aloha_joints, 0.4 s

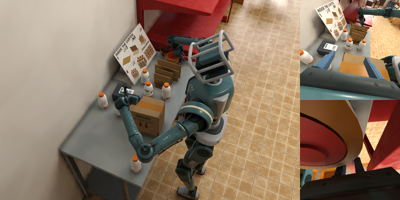R joints 47 63 -57 58 68 -107 -17, 345 -577 909, -53 -7 -84, 14 -99 0, 22. L joints 76 60 -69 107 -55 59 -48, 455 121 1169, 7 -83 -55, -100 -8 0, 88. Torso joints 485. Base. Camera -63 1059 2432, 25 -57 -78, -92 -39 -1
[1.333, 1.047, -1.196, 1.860, -0.952, 1.027, -0.841, 0.80, 0.829, 1.100, -0.993, 1.014, 1.193, -1.862, -0.299, 0.20, 0.485, 0.000, 0.000, 0.000]

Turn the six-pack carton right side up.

[1.333, 1.049, -1.196, 1.861, -0.952, 1.027, -0.842, 0.80, 0.807, 1.084, -0.992, 0.993, 1.194, -1.830, -0.297, 0.00, 0.486, 0.000, 0.000, 0.000]
